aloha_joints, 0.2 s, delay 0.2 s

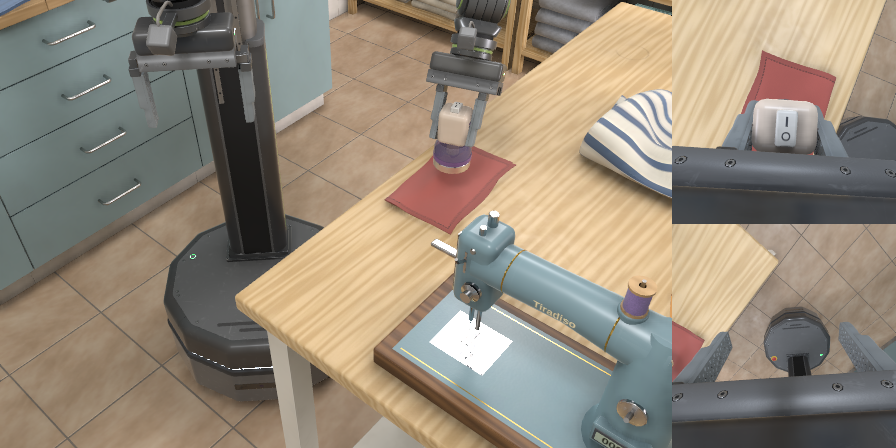R joints 59 -20 59 -5 -115 27, 597 51 278, 0 0 -100, 0 -100 0, 110. L joints -9 43 104 55 -62 -23, 437 406 109, 46 -24 -85, -46 -89 0, 48. Torso joints 932. Camera 1345 202 752, -74 1 -67, 5 100 -4
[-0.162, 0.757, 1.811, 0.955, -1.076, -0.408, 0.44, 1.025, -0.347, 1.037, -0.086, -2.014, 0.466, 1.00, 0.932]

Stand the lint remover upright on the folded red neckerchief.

[-0.171, 0.690, 1.716, 0.924, -1.022, -0.488, 0.35, 1.025, -0.348, 1.037, -0.087, -2.014, 0.466, 1.00, 0.932]
